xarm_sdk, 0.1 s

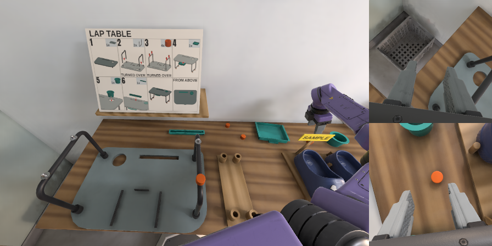R 372 -786 108, -18 -38 -91, -92 39 2, 50. L 420 432 323, 55 14 -82, 25 -97 0, 40. Base. Head -16 47. Camera 126 -22 621, 66 -19 -73, -28 -96 0
right.set_servo_cartesian([372.1, -786.2, 108.4, 179.0, -24.5, -112.7])
right.set_gripper_position(456)
left.set_servo_cartesian([420.1, 432.1, 323.2, 179.9, -34.9, 14.8])
left.set_gripper_position(363)
base.move(0.0, 0.0, 0.0)
head.move(-16.1, 46.9)

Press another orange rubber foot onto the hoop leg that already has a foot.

right.set_servo_cartesian([359.8, -800.0, 81.6, 180.0, -28.4, -126.4])
left.set_servo_cartesian([420.4, 432.3, 323.0, 179.9, -34.8, 14.8])
